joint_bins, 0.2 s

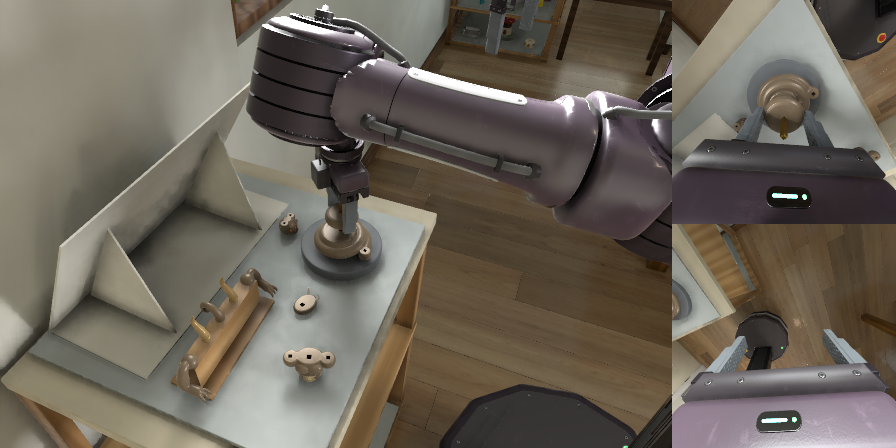R joints -27 142 31 115 -60 36 152, 446 -252 286, 0 0 -100, 0 -100 0, 110. L joints 102 30 -120 95 -65 9 38, 495 144 100, 0 0 -100, -90 44 0, 56. Torso joints 730. Base. Camera 49 647 731, 48 -53 -70, -75 -67 -1

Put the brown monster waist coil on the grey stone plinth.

128 128 128 128 128 128 128 255 126 128 127 127 130 127 127 111 128 128 128 128
